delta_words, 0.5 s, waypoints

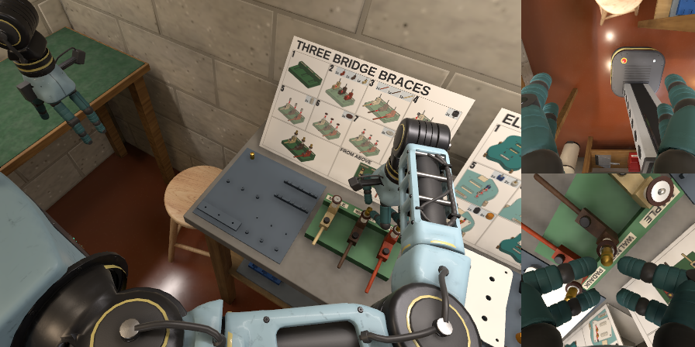R 265 607 348, 0 100 -1, -14 1 99, 16, tips 19 -17 109, 19 16 109, -19 16 109, -19 -16 109. L -392 506 500, 0 100 0, 86 0 -52, 112, tips 19 66 131, 19 -66 131, -19 -66 131, -19 66 131. Base. Camera 1553, 2 81 59, 100 -2 0

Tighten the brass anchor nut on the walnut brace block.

R left 16 away 16 ccw 74 close 3t500501501i500499500m500499501r500501501 L right 0 tipaway 0 B500500500
